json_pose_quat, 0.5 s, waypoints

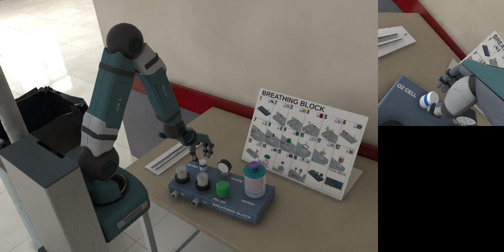R 463 -12 108, 1 -5 -100, 100 0 1, 37, tips 15 20 125, 22 73 126, 4 73 126. Base. Camera -354 -816 996, 58 61 -54, 66 -74 -12
{"arm": {"position": [0.463, -0.012, 0.108], "rotation": [0.023, 0.706, 0.708, -0.013], "gripper": 0.037, "thumb": [0.015, 0.020, 0.125], "index": [0.022, 0.073, 0.126], "middle": [0.004, 0.073, 0.126]}, "base": [0.000, 0.000, 0.000]}

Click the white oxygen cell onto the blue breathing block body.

{"arm": {"position": [0.470, 0.017, 0.173], "rotation": [0.017, 0.686, 0.728, -0.007], "gripper": 0.065, "thumb": [0.015, 0.008, 0.125], "index": [0.021, 0.086, 0.126], "middle": [0.004, 0.086, 0.126]}}
